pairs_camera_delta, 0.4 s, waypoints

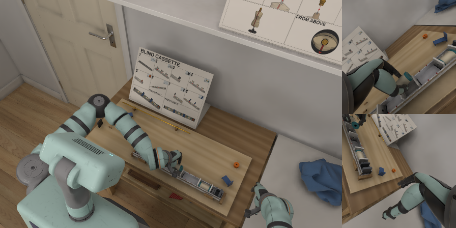R 315 324 1004, 0 63 78, 9 -78 62, 74, tips 13 -4 104, 17 81 107, 3 83 105. L 26 221 1142, 12 68 72, -51 66 -54, 11, tips 12 -23 104, 13 -55 105, 6 -38 53. Base. Camera 1128, 0 -62 -78

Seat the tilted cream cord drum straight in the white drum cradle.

R: position x=+0 y=+0 z=+0 grip=+1 thumb thumb_x=+0 thumb_y=+0 thumb_z=+0 index index_x=+0 index_y=+3 index_z=-2 middle middle_x=+0 middle_y=+0 middle_z=+0 | L: position x=+0 y=+11 z=+10 rotation rx=+1.2 ry=-1.1 rz=+0.8 grip=-11 thumb thumb_x=+1 thumb_y=-14 thumb_z=-4 index index_x=+2 index_y=+12 index_z=-4 middle middle_x=+0 middle_y=+0 middle_z=+0 | base forward=+0 left=+0 turn_left=+0.0
